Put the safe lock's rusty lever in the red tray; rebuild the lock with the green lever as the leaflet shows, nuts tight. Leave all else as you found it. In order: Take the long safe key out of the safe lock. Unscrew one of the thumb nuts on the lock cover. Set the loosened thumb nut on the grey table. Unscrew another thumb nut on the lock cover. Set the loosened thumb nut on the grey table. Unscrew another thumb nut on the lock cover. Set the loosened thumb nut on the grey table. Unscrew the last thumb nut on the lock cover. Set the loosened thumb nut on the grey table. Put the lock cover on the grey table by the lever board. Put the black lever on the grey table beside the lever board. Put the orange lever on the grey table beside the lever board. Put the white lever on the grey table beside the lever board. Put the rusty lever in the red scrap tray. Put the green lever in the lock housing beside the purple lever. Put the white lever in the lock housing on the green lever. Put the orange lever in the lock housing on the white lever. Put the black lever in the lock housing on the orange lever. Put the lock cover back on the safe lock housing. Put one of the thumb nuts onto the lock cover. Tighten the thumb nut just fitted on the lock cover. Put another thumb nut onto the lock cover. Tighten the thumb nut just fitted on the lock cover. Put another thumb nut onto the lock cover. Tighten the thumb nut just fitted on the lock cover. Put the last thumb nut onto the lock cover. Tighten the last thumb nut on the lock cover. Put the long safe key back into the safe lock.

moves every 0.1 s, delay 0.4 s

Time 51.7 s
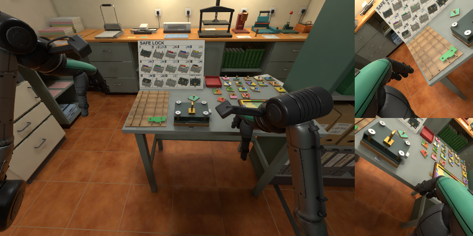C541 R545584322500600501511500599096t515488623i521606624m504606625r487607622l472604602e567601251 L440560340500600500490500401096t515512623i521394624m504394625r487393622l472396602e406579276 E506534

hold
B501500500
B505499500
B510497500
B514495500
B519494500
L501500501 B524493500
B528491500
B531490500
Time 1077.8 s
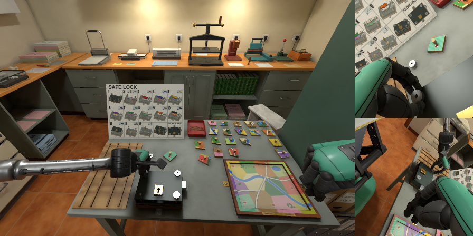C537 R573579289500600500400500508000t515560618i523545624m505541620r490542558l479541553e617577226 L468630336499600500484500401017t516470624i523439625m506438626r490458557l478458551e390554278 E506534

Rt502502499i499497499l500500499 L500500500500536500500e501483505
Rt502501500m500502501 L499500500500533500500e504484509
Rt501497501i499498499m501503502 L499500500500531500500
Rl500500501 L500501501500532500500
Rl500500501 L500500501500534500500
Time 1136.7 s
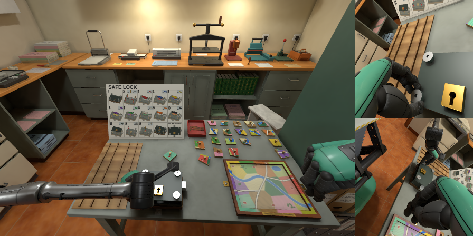C537 R573579289500600500400500508000t516560618i523546624m505541620r490542559l478541553e617578226 L467630314500600500563500423018t515470624i523437625m506436625r490460562l479461556e400571281 E506534

L500500500500530499500
L499500500500535500500t499493498r500499498l500499498
L499500500500537500500t499492498m500504498
L500500500500537500500t498491498i499503499e476475480
L500500500500537499500t498489497m500505498r499499499l500499499e479475480
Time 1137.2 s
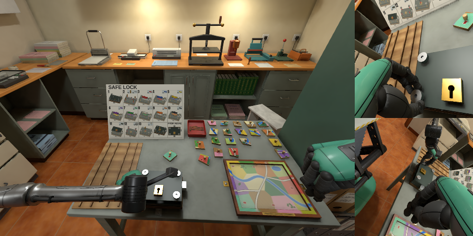C537 R573579289500600500400500508000t516560618i523546624m505541620r490542559l478541553e617578226 L467630315500600500540500408017t517470624i524439625m506437625r490460559l479460553e394567277 E506534

L500500500500537499500
L499500500500538499500r499499499
L499500500500538500500r500498499
L499500500500537500500
L499500501500536499500
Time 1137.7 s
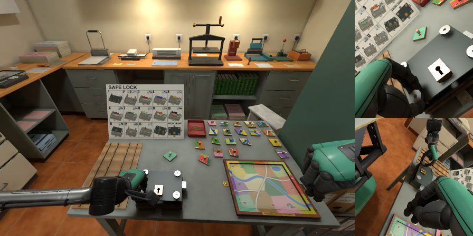C537 R573579289500600500400500508000t516561618i523546624m505541620r490542559l478541553e617578226 L467630315499600500474499404017t516470624i523439625m506437625r490458557l478458551e383555267 E506534

L499500501500535499500
L499500501500534499500e502490508
L500500501500534500500
L500500502500534500500
L500500502499535500500
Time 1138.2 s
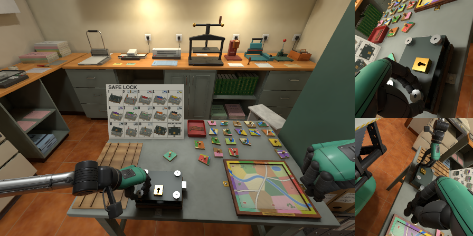C537 R573579289500600500400500508000t516560618i523546624m505541620r490542559l478541553e617578226 L467630315499600500420499441016t516469624i523438625m506437625r490457556l478458551e379549263 E506534

L500500501499537499500
L501500501500538499500t497491497i500504499
L501500501500538500500
L501500501499538500500
L501500501499537500500e521504527
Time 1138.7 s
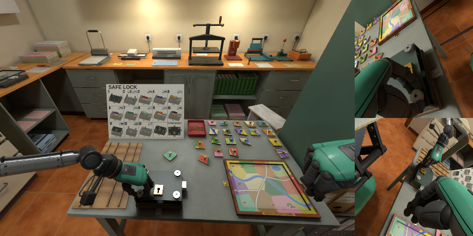C537 R573579289500600500400500508000t516561618i523546624m505541620r490542559l478541553e617578226 L467630315499600501400499500016t516469624i523438625m506437625r490457556l478458551e383548271 E506534

L501499501500537500500e523502526
L501499501500538501500e524503525
L501499501500538501500e526503524
L501500501499538501500e526503523
L501499501499538501500e526501521
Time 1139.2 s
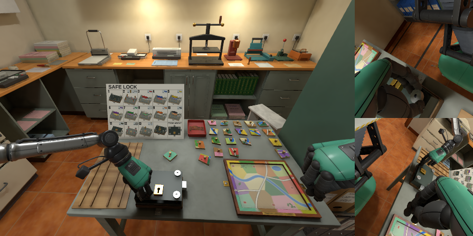C537 R573579289500600500400500508000t516561618i523546624m505541620r490542559l478541553e617577226 L467630315500600501422500562016t516469624i524439625m506437625r490457556l478458551e392550282 E506534

L501500501500537501500e525501519
L502500500500537500500e525499517
L502499500500538500500e525496516
L501499500500538501500e524493515
L502500500500538501500e522494513
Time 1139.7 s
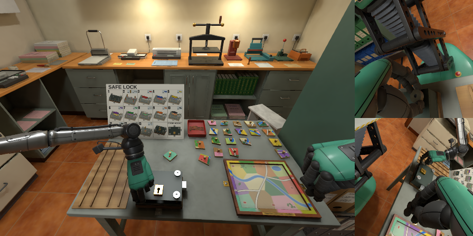C537 R573579289500600500400500508000t516561618i523546624m505541620r490542559l478541553e617577226 L467630315500600501478499598016t516469624i524439625m506437625r490457556l478458551e404551293 E506534

L502499500500538501500e520496511
L502499500500538501500e517495509
L502499499500537501500e515495507
L501499499500536501500e512494505
L501499499500529501500
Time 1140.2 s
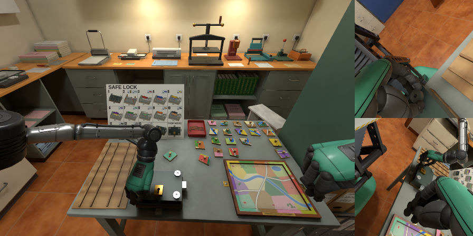C537 R573579289500600500400500508000t516560618i523546624m505541620r490542559l478541553e617578226 L467630315501600501545499589016t515469624i524439625m506437625r490457556l478458551e415549300 E506534

L501499499500521501500t499494498i499502499m500505498
L501500499500511500500t500498500i500501500m500501500
L501499499500504500500t500501500i500499500m500499500
Li500499500m500498500
Lt499502500i500498500m500498500
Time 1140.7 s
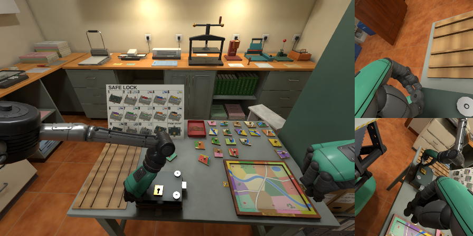C537 R573580289500600499400500508000t516560618i523546624m505541620r490542559l478541553e617578226 L467630315500600500585499552017t515469624i524438625m506437625r490457556l478458551e420547302 E506534

L500500500t499502500i500498500m500497500
L500500500t499506500i500493500m500494500r500501502l500501501
Lr500502504l500502504
Lr500503505l500501503
Lr500501506l501501505
hold
